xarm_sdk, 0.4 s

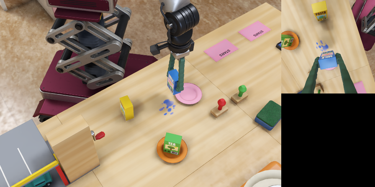R 440 -394 107, 0 0 -100, -55 83 0, 53. Camera 456 -1088 925, -12 60 -79, 99 17 -2
arm.set_servo_cartesian([439.9, -394.1, 106.8, -180.0, 0.1, -146.6])
arm.set_gripper_position(470)

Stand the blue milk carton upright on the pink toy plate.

arm.set_servo_cartesian([486.6, -365.0, 79.1, -179.7, 0.3, -146.6])
arm.set_gripper_position(450)
